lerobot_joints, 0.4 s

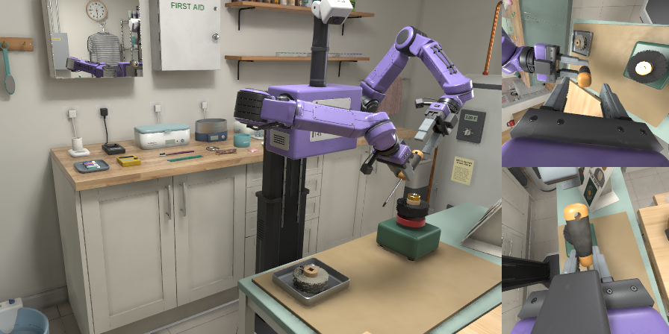R joints 110 51 69 108 -32 -55 -36, 486 -54 308, 1 71 -71, 100 -2 0, 28. L joints 155 13 22 103 44 -59 11, 487 29 388, -1 -68 -73, 1 73 -68, 58. Torso joints 807. Base. Camera 1137 -1088 657, -77 56 -29, 58 81 2
{"right_j1.pos": 109.5, "right_j2.pos": 50.8, "right_j3.pos": 69.4, "right_j4.pos": 108.0, "right_j5.pos": -32.0, "right_j6.pos": -55.0, "right_j7.pos": -35.5, "right_grip.pos": 29, "left_j1.pos": 154.8, "left_j2.pos": 13.0, "left_j3.pos": 21.6, "left_j4.pos": 102.9, "left_j5.pos": 44.3, "left_j6.pos": -58.9, "left_j7.pos": 10.8, "left_grip.pos": 62, "t1.pos": 807.1, "forward.pos": 0.0, "left.pos": 0.0, "turn_left.pos": 0.0}

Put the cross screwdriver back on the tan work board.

{"right_j1.pos": 109.6, "right_j2.pos": 50.8, "right_j3.pos": 69.4, "right_j4.pos": 108.1, "right_j5.pos": -32.0, "right_j6.pos": -55.0, "right_j7.pos": -35.4, "right_grip.pos": 0, "left_j1.pos": 165.9, "left_j2.pos": 10.8, "left_j3.pos": 13.6, "left_j4.pos": 104.9, "left_j5.pos": 40.0, "left_j6.pos": -70.6, "left_j7.pos": 19.1, "left_grip.pos": 73, "t1.pos": 806.9, "forward.pos": 0.0, "left.pos": 0.0, "turn_left.pos": 0.0}
